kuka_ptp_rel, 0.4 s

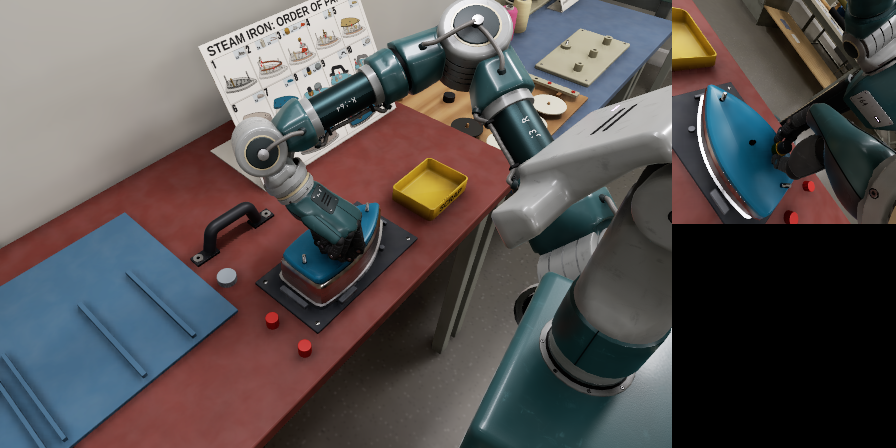R joints 121 33 -122 101 -43 101 40, 405 -131 92, 0 0 -100, -96 -29 0, 15, tips 15 28 124, 24 58 126, 6 59 125, -9 41 57, -21 41 52. Torso joints 554. Base. Camera 113 308 707, 38 -57 -72, -83 -56 0

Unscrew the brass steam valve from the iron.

PTP_REL {A1 -0.08, A2 -2.08, A3 1.31, A4 2.58, A5 -6.11, A6 3.02, A7 -10.73}
GRIP(0.1)
SET_index({index_x -0.3, index_y -1.0, index_z -0.2})
SET_ring({ring_x -0.6, ring_y 2.5, ring_z -1.1})
SET_torso({t1 1.3})
